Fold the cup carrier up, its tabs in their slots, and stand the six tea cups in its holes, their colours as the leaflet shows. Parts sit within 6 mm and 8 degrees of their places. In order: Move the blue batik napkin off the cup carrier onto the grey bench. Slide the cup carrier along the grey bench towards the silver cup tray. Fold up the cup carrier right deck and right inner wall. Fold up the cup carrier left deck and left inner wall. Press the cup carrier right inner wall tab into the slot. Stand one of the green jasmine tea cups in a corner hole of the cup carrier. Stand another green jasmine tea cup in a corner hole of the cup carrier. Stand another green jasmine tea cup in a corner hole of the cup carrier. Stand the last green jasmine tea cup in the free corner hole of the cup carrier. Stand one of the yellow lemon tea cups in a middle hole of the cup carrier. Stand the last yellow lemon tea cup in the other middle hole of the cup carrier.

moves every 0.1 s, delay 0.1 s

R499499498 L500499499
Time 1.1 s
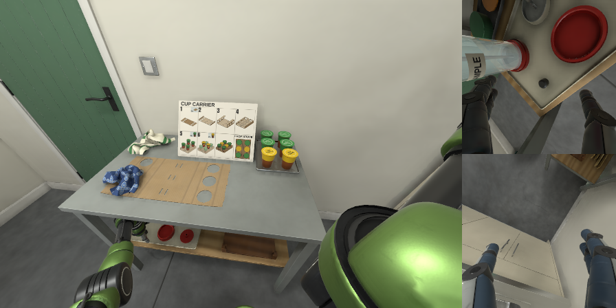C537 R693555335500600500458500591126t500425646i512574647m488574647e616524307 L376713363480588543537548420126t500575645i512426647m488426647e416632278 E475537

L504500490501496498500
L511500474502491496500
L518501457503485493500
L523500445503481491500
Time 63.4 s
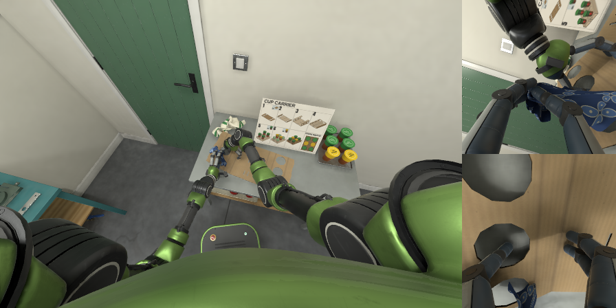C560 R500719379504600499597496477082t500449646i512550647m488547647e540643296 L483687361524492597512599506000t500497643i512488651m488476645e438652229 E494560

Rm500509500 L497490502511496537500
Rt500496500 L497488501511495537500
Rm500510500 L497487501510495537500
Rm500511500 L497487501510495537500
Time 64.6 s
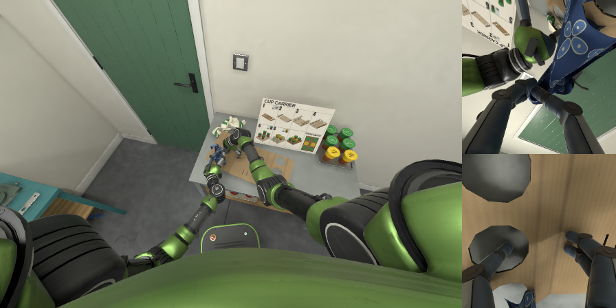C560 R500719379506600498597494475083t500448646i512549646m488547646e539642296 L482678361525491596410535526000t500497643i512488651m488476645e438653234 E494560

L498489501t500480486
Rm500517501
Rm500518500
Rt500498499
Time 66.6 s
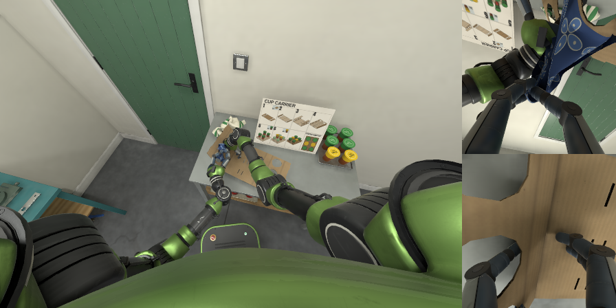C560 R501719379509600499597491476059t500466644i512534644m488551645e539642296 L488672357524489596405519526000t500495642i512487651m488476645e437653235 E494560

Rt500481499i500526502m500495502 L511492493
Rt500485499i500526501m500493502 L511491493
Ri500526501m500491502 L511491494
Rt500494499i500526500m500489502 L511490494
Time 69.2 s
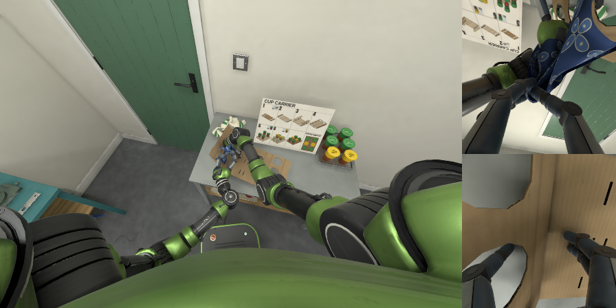C560 R501718379509600497596491475081t500452646i512546647m488553647e539642297 L495669352524490597405516525000t500495642i512488651m488476645e438653237 E494560

L518498491505498517500
Rt500501500i500505500m500473500 L518499490504499516500
R501519495t500500501i500501500 L517499491504499515500
Ri500499500 L513498493503499511500
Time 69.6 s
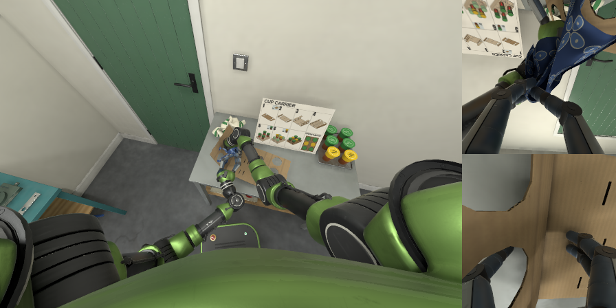C560 R501719379509600497597491475083t500451645i512551647m488550646e539642297 L501669350523490597403497523000t500495642i512487651m488476645e440653239 E494560

L508497496
hold
Rt500500501
Rt500499500 L502497500501500501500
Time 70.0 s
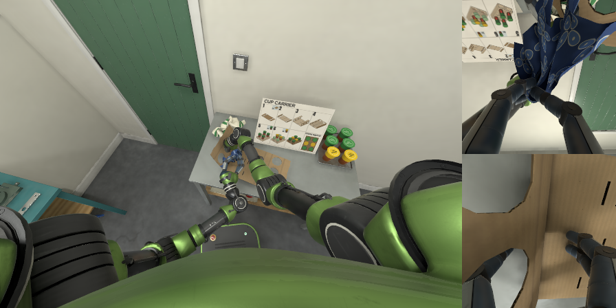C560 R501718379508600497597491475083t500450646i512550647m488550646e539642297 L504670348523490597403488522000t500495642i512487651m488476645e442653241 E494560

Rm500475501
hold
hold
hold
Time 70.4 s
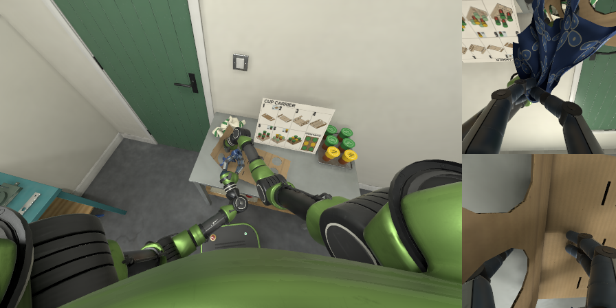C560 R501719379508600497597491475083t500450645i512550647m488550646e539642297 L504670348523490597403487522000t500495642i512487651m488476645e442653241 E494560

Rt500498500
hold
hold
hold
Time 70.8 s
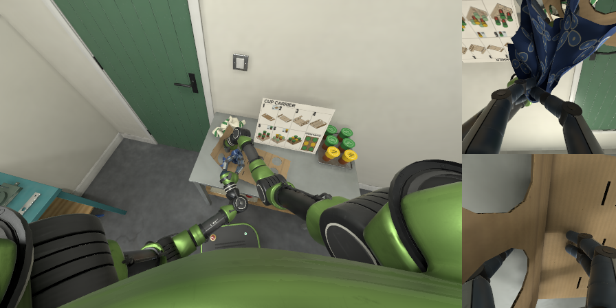C560 R501719379508600497597491475083t500450645i512550647m488550646e539642297 L504670348523490597403487522000t500495642i512487651m488476645e442653241 E494560

hold
Rt500497501m500476502
hold
hold
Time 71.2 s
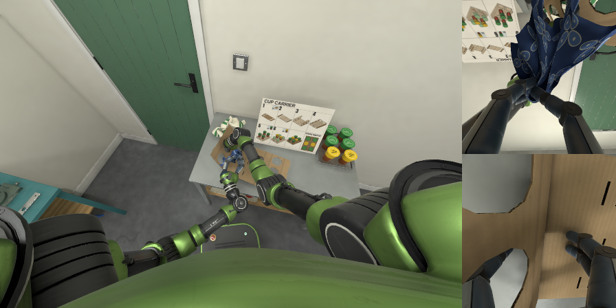C560 R501719379509600497597491475083t500450645i512550647m488550646e539642297 L504670348523490597403487522000t500495642i512487651m488476645e442653241 E494560

hold
hold
Rt500496500
hold
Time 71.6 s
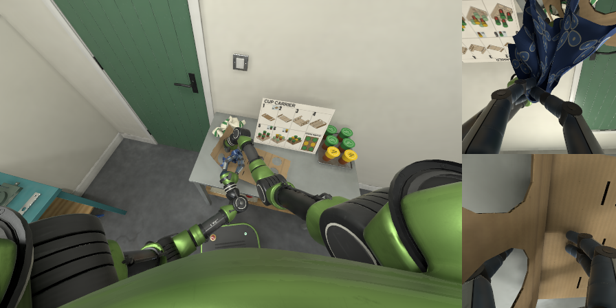C560 R501718379508600497597491475083t500450646i512550647m488550646e539642297 L504670348523490597403487522000t500495642i512487651m488476645e442653241 E494560

hold
Rm500477502
hold
hold
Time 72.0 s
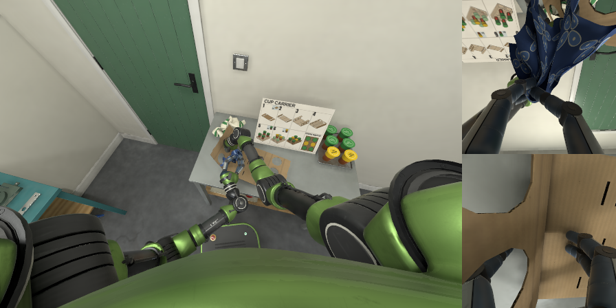C560 R501718379509600497597491475083t500450646i512550647m488550646e539642297 L504670348523490597403487522000t500495642i512487651m488476645e442653241 E494560

Rt500495500
L500496498502500500500
L497497493505500499500
L494497488508500498500
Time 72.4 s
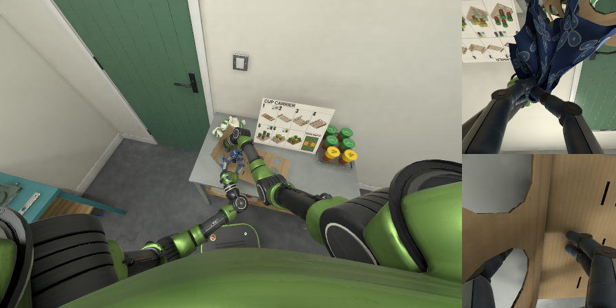C560 R501718379509600497597491475083t500450646i512550647m488549646e539642297 L504670348523489597403487522000t500495642i512487651m488476645e442653241 E494560

Rm500477502 L492498484509501497500
L491498483510501497500
Rt500494499m500477501 L491497483511500497500
L491497483511500496500
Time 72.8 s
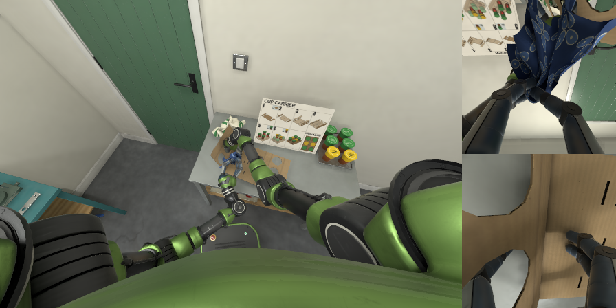C560 R501718379509600497596491475084t500450646i512550647m488551647e539642297 L501670343523480595403489522000t500495642i512487651m488476645e440653240 E494560

L491498482511500496500
L490498482511500496500
L490497482511500497500
Rm500476501 L490497482511500497500
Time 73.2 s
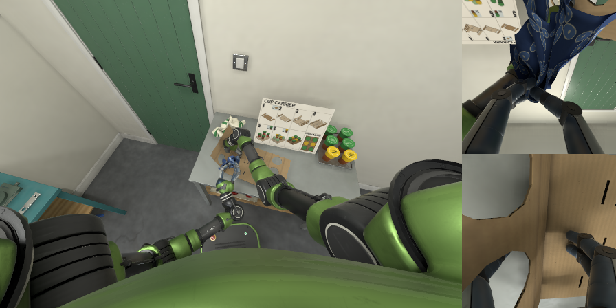C560 R501719379509600497596491475085t500449645i512550647m488551647e539642296 L498670338522468592402492520000t500495642i512488651m488476645e438653239 E494560

L490497482511500496500
Rm500475501 L491497483510500496500
L494496488
Rt500496501m500474501
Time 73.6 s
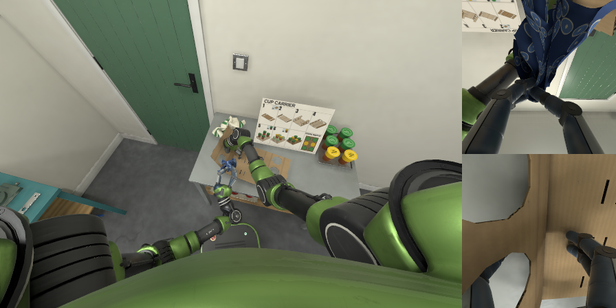C560 R501719379509600497596491474086t500448645i512550647m488552646e539642296 L495670332521457588402494520000t500495642i512488651m488476645e438653239 E494560

L498497496503499500500
Rm500474501
hold
L498497499
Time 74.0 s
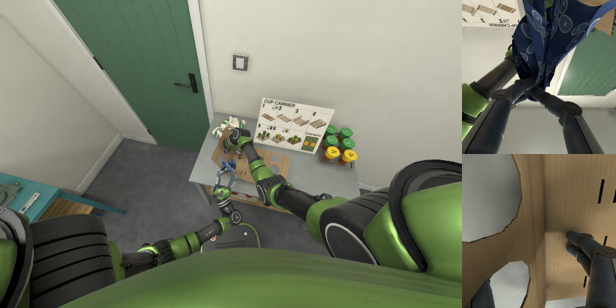C560 R501719379508600497596491474085t500448646i512550647m488551646e539642296 L494670331520454586402494520000t500495642i512488651m488476645e438653239 E494560

hold
Rt500496500m500473500
hold
hold
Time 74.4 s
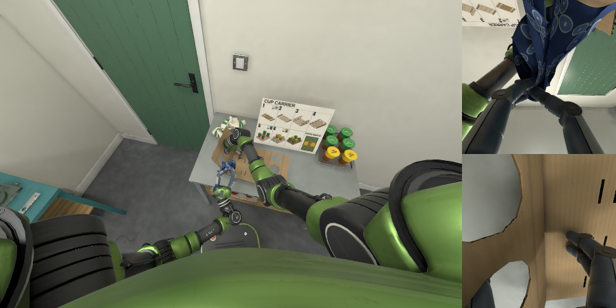C560 R501719379508600497596491474085t500449646i512550647m488550646e539642296 L494670331520453586402494519000t500495642i512488651m488476645e438653239 E494560

Rm500475501
Rt500496500
Rm500477502
Rm500478502
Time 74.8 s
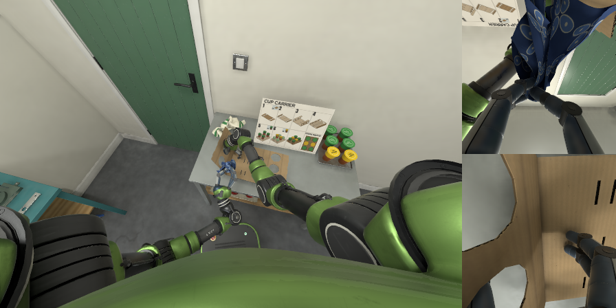C560 R501719379508600497596492475083t500449646i512550647m488547646e539642296 L494670331520453586402494519000t500495642i512488651m488476645e438653239 E494560

Rt500497500
Rm500479502
Rm500480502
hold
Rm500481503
hold
Rm500482503
Rm500483503 L501499497501501503500
L505501494504504508500
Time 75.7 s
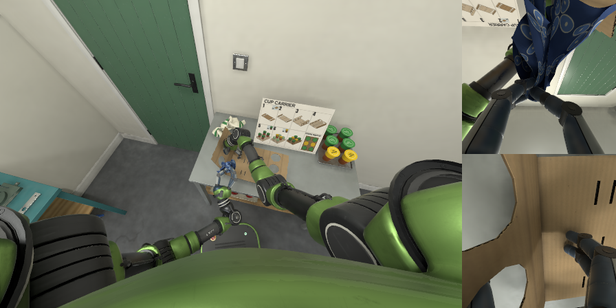C560 R501719379509600497596491475083t500449645i512550647m488547646e539642296 L494670331520453586402494520000t500495642i512488651m488476645e438653239 E494560

Rm500484503 L509504491506506513500
Rm500485503 L511505489507507517500
L513505488507508518500
Rm500486503 L513505488507508519500
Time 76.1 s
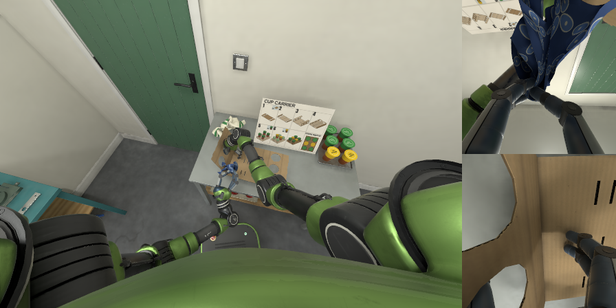C560 R501719379509600497596491475083t500449645i512550647m488547646e539642296 L498671328533453582406479525000t500495642i512488651m488476645e438653239 E494560

L514506487506508519500
Rm500487504 L514506487506507519500
Rm500488504 L515506486506507519500
Rt500498501 L515506486506507519500
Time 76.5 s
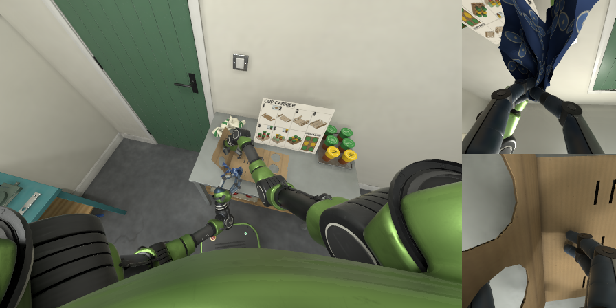C560 R501719379509600498596491475083t500448645i512550647m488547646e539642296 L504675324551458575416455532000t500495642i512488651m488476645e436653237 E494560

Rm500489504 L516506486505507520500
Rm500490504 L517506486504506520500
L517506486504506519500
Rt500499500m500490504 L517505486504506518500
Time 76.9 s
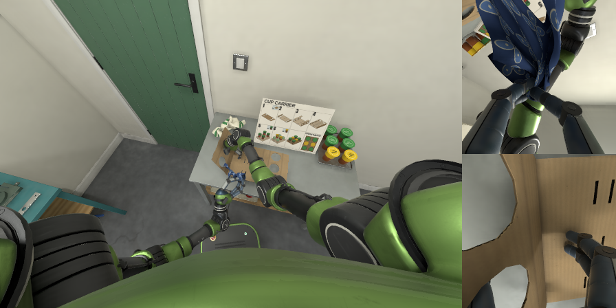C560 R501718379509600499596491475085t500447646i512550647m488548646e540643296 L509678320565468569431437535000t500495642i512488651m488476645e433653234 E494560

Rm500491504 L515504489503505515500
Rt500501500 L510502492502503510500
hold
Rm500490505
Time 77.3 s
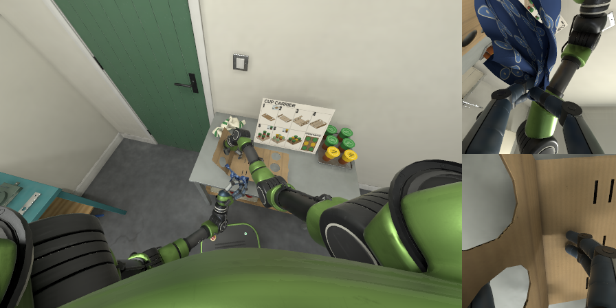C560 R501718379510600499597490476086t500447646i512550647m488549645e540643295 L513679318571475566441428536000t500495642i512487651m488475645e432652233 E494560

hold
Rt500502500m500491506
hold
Rt500503500
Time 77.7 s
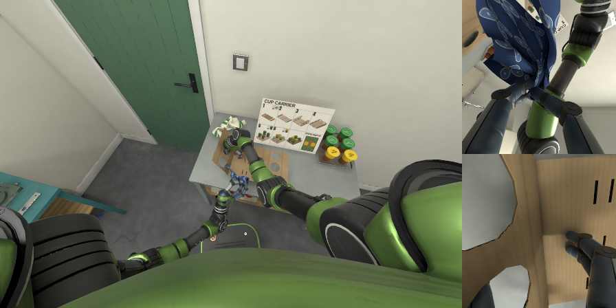C560 R501718379510600500597490476085t500447645i512550647m488550645e540643295 L513679318571476566442427536000t500495642i512487651m488475645e431652233 E494560

L503498497
Rt500503501
hold
Rt500504501
Rm500492507
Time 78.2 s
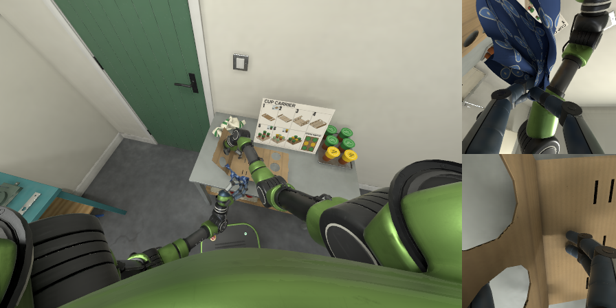C560 R501718379510600499597490476085t500447645i512550647m488550645e540643295 L513679318571476566442427536000t500495642i512487651m488475645e431652233 E494560

hold
Rt500505501
hold
Rm500493506
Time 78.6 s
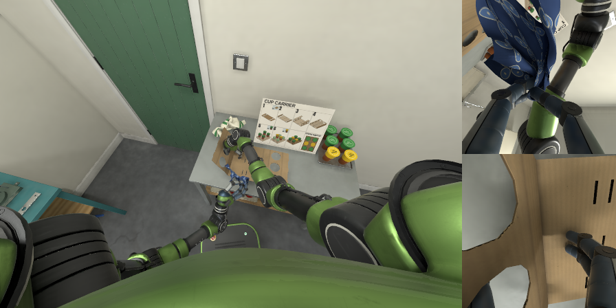C560 R501718379510599500597490477085t500448645i512550647m488549646e540643296 L513679318571476566442427536000t500495642i512487651m488475645e432652233 E494560

Rt500505501
hold
Rt500506501
R500519498m500494506 L504497496
R500518498 L505495493
R500517498t500506500 L506493491
R500516499m500494506 L506492490
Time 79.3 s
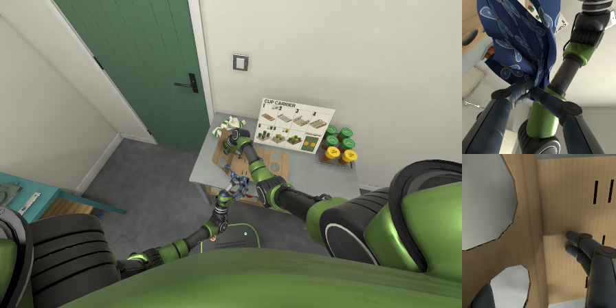C560 R501718378511599499597489477084t500449646i512550647m488550646e540643295 L514679317571476566442427536000t500495642i512487651m488475645e431652232 E494560

L506492489
Rm500494506 L507492489
R500516501 L507492489
Rt500502500 L507491489
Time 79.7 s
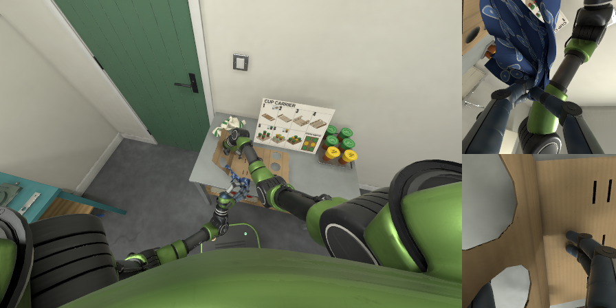C560 R502718378512599499597488477082t500451646i512550647m488550646e539643295 L515677315571476566442427536000t500495642i512487651m488475645e429652232 E494560

L506493491
Rt500501500 L505495493
Rt500501500
Rt500499500
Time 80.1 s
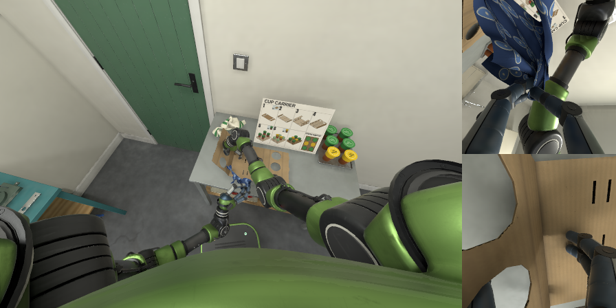C560 R502718378512599499597488478081t500452646i512550647m488550646e539643295 L515676313571476566442427536000t500495642i512487651m488475645e428652232 E494560

Rm500494505
Rt500498500
hold
Rt500497500
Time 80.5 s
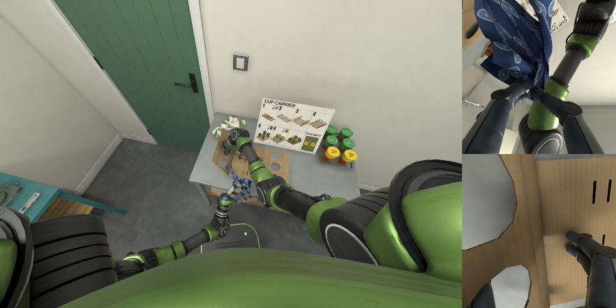C560 R502718378512599499597488478081t500452646i512550647m488550646e539643295 L515676313571476566442427536000t500495642i512487651m488475645e428652232 E494560

hold
Rt500496500
Rm500495505
Rt500495500
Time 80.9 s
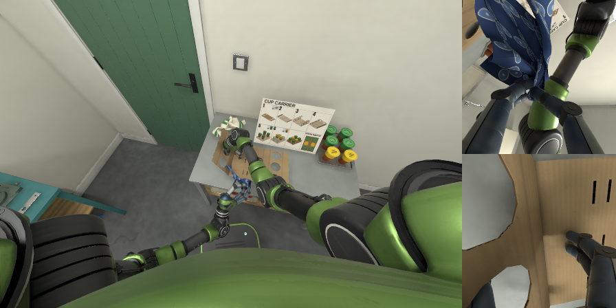C560 R502718378512599499597488478081t500451646i512550647m488550646e539643295 L515676313571476566442427536000t500495642i512487651m488475645e428652232 E494560

hold
Rt500494500
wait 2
Rt500493500
Rt500493499m500496505
Rt500492499
hold
Rt500492499
hold
Rt500491499
Rm500497505
hold
Rt500490499 L501498498
L495494498500502495500
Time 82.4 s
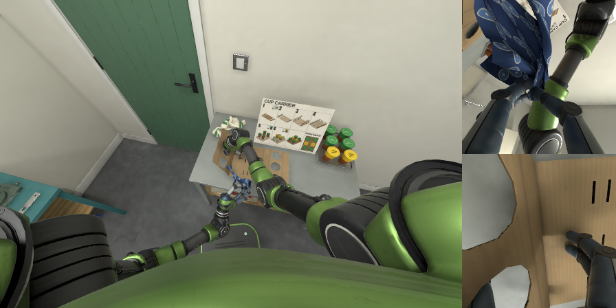C560 R502718378512599499597488478082t500451646i512550647m488550646e539643295 L515676313571476566442427536000t500495642i512487651m488475645e428652232 E494560

L487489499499503489500
Rt500489499 L480486500498503484500
L477484501497503482500
Rm500498505 L475485502497503482500
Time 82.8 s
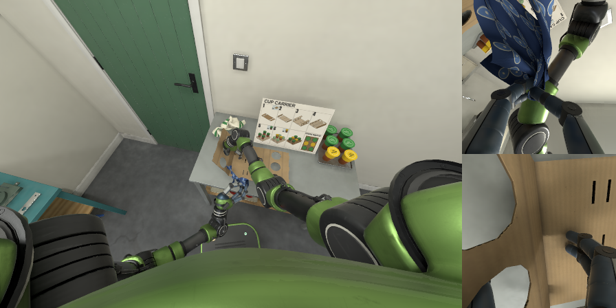C560 R502718378512599499597488478084t500449646i512550647m488550646e539643295 L509672313568467565432438540000t500495642i512487651m488475645e426651230 E494560

Rm500498504 L475485503497503481500
L474485503496502481500
L473486504496502481500
L472487504495501481500
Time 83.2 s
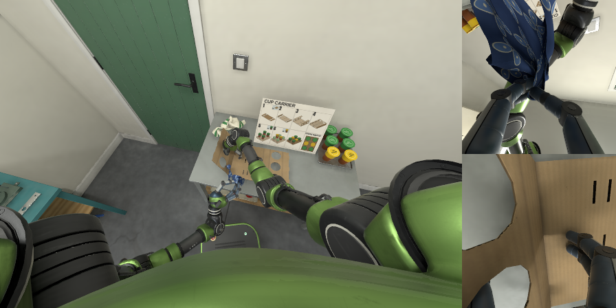C560 R501718378512599498597488477087t500447646i512550647m488551646e539643295 L501668315563457565423454544000t500495642i512487651m488475645e425651228 E494560

L472488506495501481500
Rt500494499 L471489506494501482500
Rm500495506 L471489507494501482500
Rt500496499m500494506 L471490508493501482500
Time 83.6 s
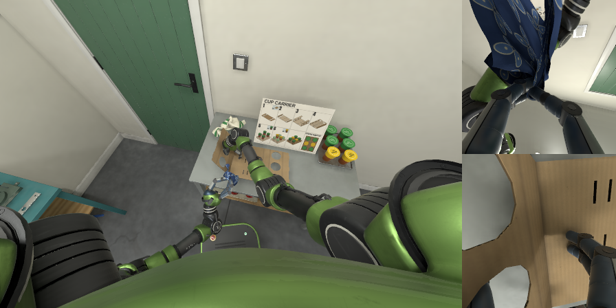C560 R501718378513599498596487477089t500445645i512550647m488552645e539642296 L491665318553449568416477549000t500495642i512486651m488475645e423649224 E494560

Rt500497499 L471491509493501482500
Rt500498499m500493506 L470492509493500482500
L470493510492500482500
Rt500499500 L471494510492500483500
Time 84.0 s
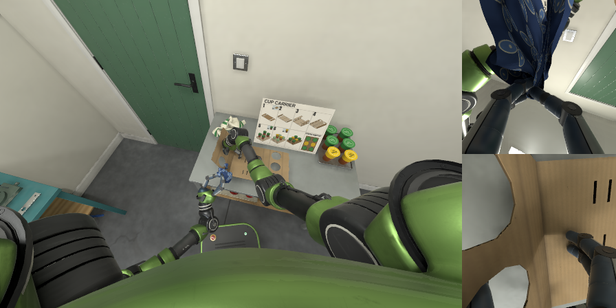C560 R501718378514599497596486477088t500445645i512550647m488552646e538642296 L483663321544446571414496551000t500495642i512486651m488475645e422648221 E494560

Rm500492505 L473495509492500485500
Rt500501500 L479495505495499489500
Rm500489504
Rt500501500m500488503
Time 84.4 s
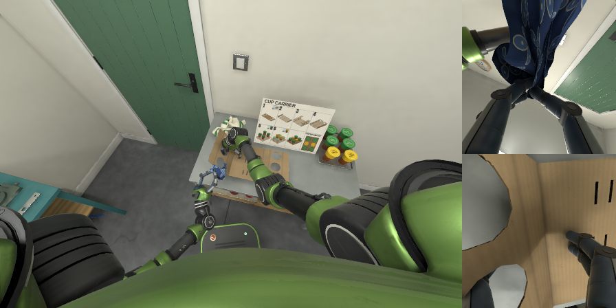C560 R500718378513599496596487476089t500446645i512550647m488555647e538641297 L475663325537446576415514551000t500495642i512486651m488475645e422647216 E494560

Rt500501500m500487503 L496496498
Rm500486503
Rt500501500m500485503
Rt500501500m500484502
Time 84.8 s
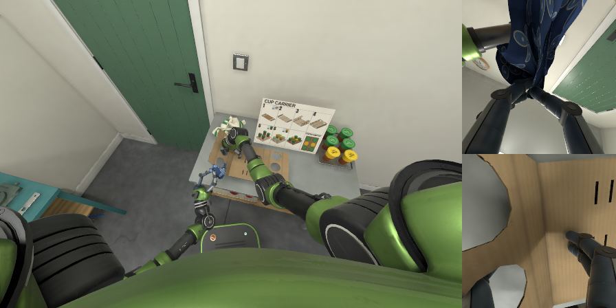C560 R500718378512599496596487475088t500447645i512550647m488554647e538641297 L475663325536446576415515551000t500495642i512486651m488474645e422647216 E494560

Rt500502500
Rm500483502
hold
Rm500482502
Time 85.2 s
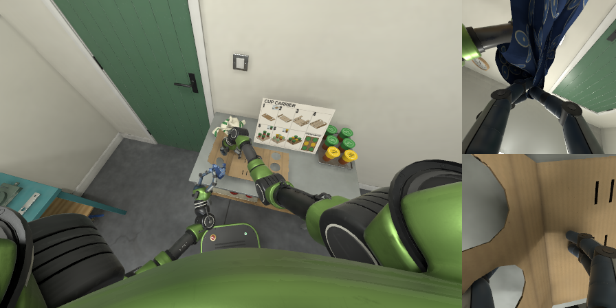C560 R500718378512599496596488475086t500448645i512550647m488553646e538641297 L475663325536446576415515551000t500495642i512486651m488474645e422647216 E494560

Rt500501501m500482502
hold
Rt500501501m500483503
hold
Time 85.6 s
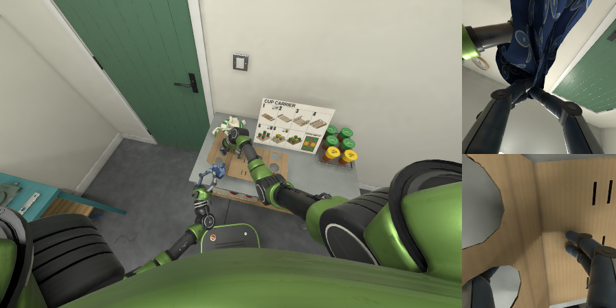C560 R500718378511599496596489475084t500449646i512550647m488550645e539642297 L475663325536446576415515551000t500495642i512486651m488474645e422647216 E494560

hold
hold
Rt500502500
Rm500485504
L497498498499500498500
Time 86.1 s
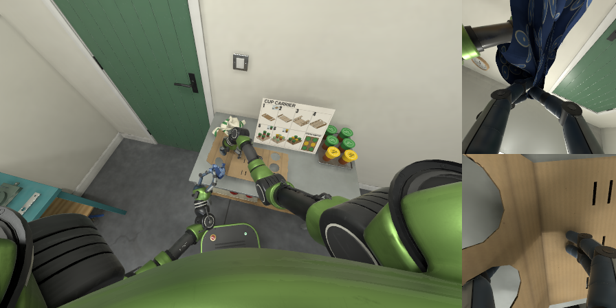C560 R500718378510599496596489475084t500449646i512550647m488550646e539642297 L475663325536446576415515551000t500495642i512486651m488474645e422647216 E494560

L499505503489504491500
L502514508478509483500
L505521511469513476500
L507525511465515473500
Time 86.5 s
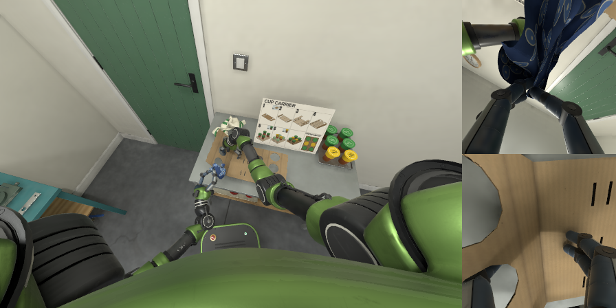C560 R500718379509600497596491475080t500450645i512550647m488545648e539642297 L475666328535454582421533552000t500495642i512487651m488474645e421647215 E494560

Rm500493502 L507524509466514468500
Rt500499501m500498501 L507521507468511465500t500483488
Rm500501501 L506518504470508464500
Rm500504501 L506516503472507465500
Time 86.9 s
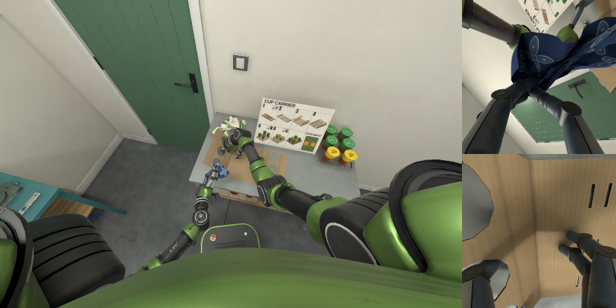C560 R501719379506600499597494476077t500450646i512550647m488539648e540642296 L478674332533476591455581538000t500493641i512487651m488476645e419644210 E494560

Rt500499500m500506500 L506517502475506468500
Rt500498500m500508500 L506514502477505470500
Rm500510500 L505512502479504472500
Rm500511500 L506510502478502470500
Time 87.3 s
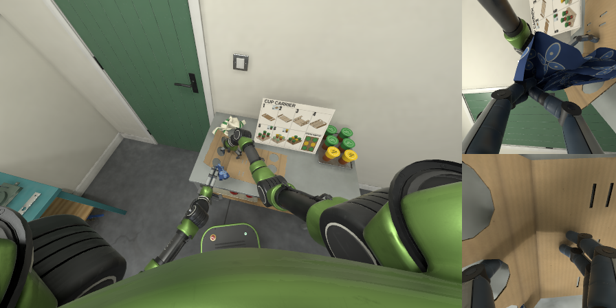C560 R500719379505600499597495476077t500451645i512550647m488540648e540643296 L479680332532490594491599514000t500493641i512487651m488476645e423643206 E494560

Rt500497501m500513500 L508510501475499466500
Rm500513499 L509510500473496463500
Rt500496501m500511499 L510510499472493462500
Rm500509499 L509510497471492462500
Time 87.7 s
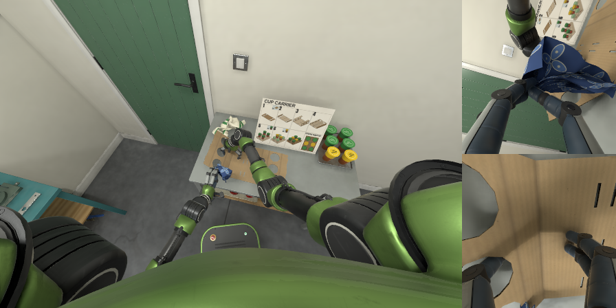C560 R500719379504600500597496476084t500450645i512550647m488552647e540643295 L481683332527506596532594485000t500493640i512487651m488476645e427644205 E494560

Rm500505499 L509509496471491462500
Rm500498500 L509509494470489463500
Rm500494500 L509509492470486465500
Rt500496500i500501500 L509511489469482469500
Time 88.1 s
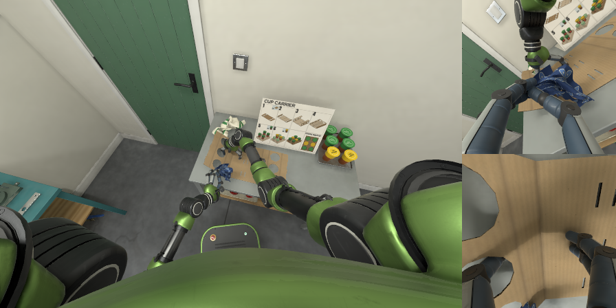C560 R501719379504600500597497476085t500450646i512550647m488554646e540643295 L484687330521529593571561465000t500492640i512488651m488476645e429645206 E494560

L508513487468479473500
L508513484466476476500
L507513482466476477500
L505513480468478482500t500486490
